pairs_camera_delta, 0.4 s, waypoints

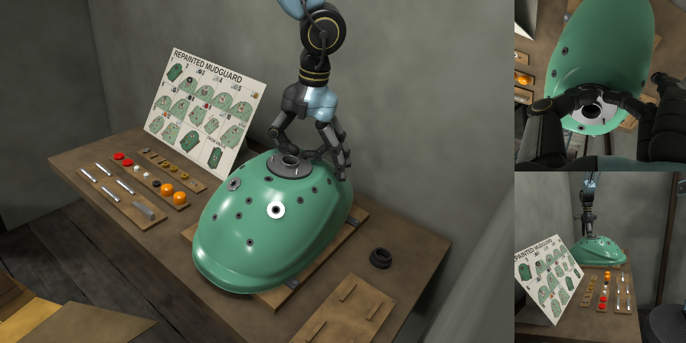R 99 -35 812, -7 82 57, 93 26 -27, 8, tips 0 -17 158, 30 101 174, 0 13 160, -30 100 173. Base. Camera 626, 7 -82 -57

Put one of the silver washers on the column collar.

position x=+0 y=+0 z=+0 grip=+3 thumb thumb_x=+0 thumb_y=-2 thumb_z=+0 middle middle_x=+0 middle_y=+2 middle_z=+0 ring ring_x=+0 ring_y=+0 ring_z=+0 | base forward=+0 left=+0 turn_left=+0.0
